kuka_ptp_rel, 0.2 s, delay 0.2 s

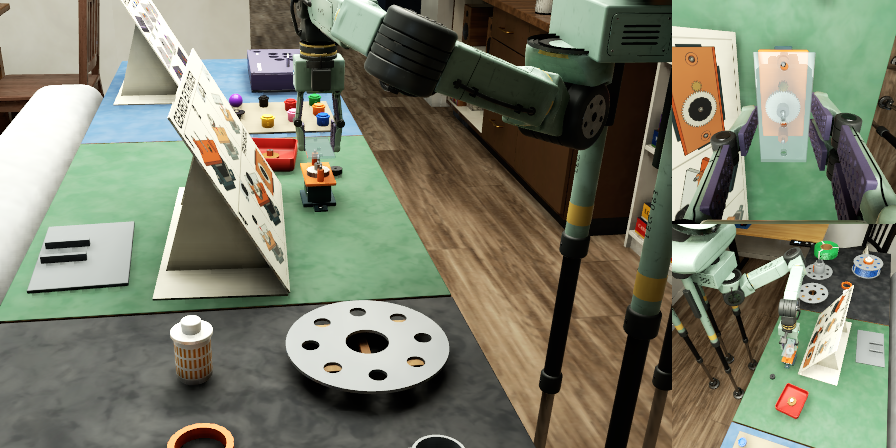R joints -38 110 79 117 67 90 7, 597 -171 117, 0 0 -100, -100 -4 0, 47. Torso joints 617. Base. Camera 707 1137 549, -10 -90 -41, -99 10 1

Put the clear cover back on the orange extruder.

PTP_REL {A1 -0.07, A2 -0.33, A3 0.53, A4 0.25, A5 0.52, A6 -0.37, A7 0.03}
GRIP(39.1)
